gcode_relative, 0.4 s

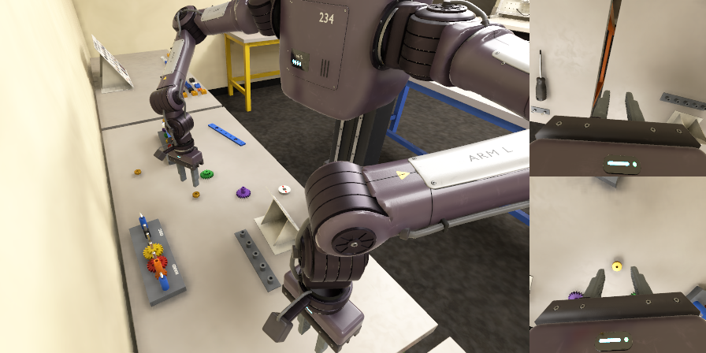R 346 -313 84, 0 0 -100, 35 -94 0, 47. L 430 343 211, 0 0 -100, 0 -100 0, 28. Base. Camera 630 475 699, -49 -63 -60, -79 61 0

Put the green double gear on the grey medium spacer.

T1 G91 G1 X-62.1 Y-53.3 Z-11.6 A0.0 B0.1 C-0.2 S43.7
T2 G91 G1 X0.0 Y-0.4 Z0.1
